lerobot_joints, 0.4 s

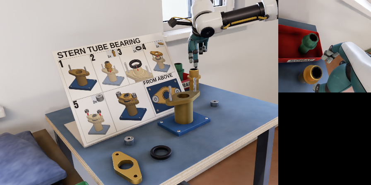R joints -11 61 92 23 -78 91, 341 -644 137, 0 0 -100, 14 -99 0, 59, tips 15 10 125, 24 84 126, 7 84 125, -10 40 66, -22 39 59. Torso joints 457. Base. Camera 340 350 383, 22 -91 -34, -98 -20 -9
{"j1.pos": -11.1, "j2.pos": 60.9, "j3.pos": 91.5, "j4.pos": 22.6, "j5.pos": -77.9, "j6.pos": 91.2, "grip.pos": 61, "thumb_x.pos": 15.0, "thumb_y.pos": 9.8, "thumb_z.pos": 124.5, "index_x.pos": 23.6, "index_y.pos": 83.6, "index_z.pos": 125.6, "middle_x.pos": 6.6, "middle_y.pos": 83.6, "middle_z.pos": 125.3, "ring_x.pos": -9.8, "ring_y.pos": 39.9, "ring_z.pos": 66.0, "little_x.pos": -21.6, "little_y.pos": 38.9, "little_z.pos": 59.4, "t1.pos": 457.0, "forward.pos": 0.0, "left.pos": 0.0, "turn_left.pos": 0.0}

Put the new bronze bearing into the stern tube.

{"j1.pos": -10.2, "j2.pos": 59.1, "j3.pos": 90.5, "j4.pos": 21.1, "j5.pos": -77.7, "j6.pos": 90.0, "grip.pos": 62, "thumb_x.pos": 15.1, "thumb_y.pos": 9.9, "thumb_z.pos": 124.5, "index_x.pos": 23.3, "index_y.pos": 84.1, "index_z.pos": 125.8, "middle_x.pos": 6.6, "middle_y.pos": 83.7, "middle_z.pos": 125.4, "ring_x.pos": -9.9, "ring_y.pos": 39.8, "ring_z.pos": 65.9, "little_x.pos": -21.4, "little_y.pos": 38.9, "little_z.pos": 59.5, "t1.pos": 457.0, "forward.pos": 0.0, "left.pos": 0.0, "turn_left.pos": 0.0}
